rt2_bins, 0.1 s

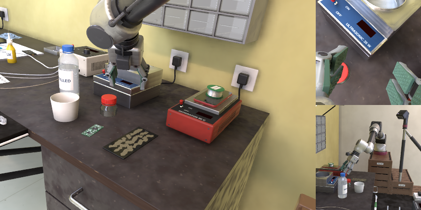R 532 728 118, 47 27 -84, 50 -86 1, 74. Camera -6 292 355, 78 47 -41, 56 -82 11

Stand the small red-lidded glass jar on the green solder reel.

0 121 136 122 130 125 128 87
